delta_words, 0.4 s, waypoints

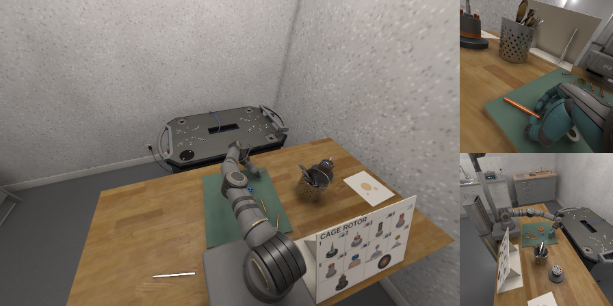R 163 739 558, 41 90 15, 43 -5 -90, 5, tips 15 27 90, 15 52 91, 5 36 62. Base. Camera 753, 0 71 71, 100 0 0

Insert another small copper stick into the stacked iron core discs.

R down 2 tipaway 0 close 3t500504500i500496500m500500500 B500500500
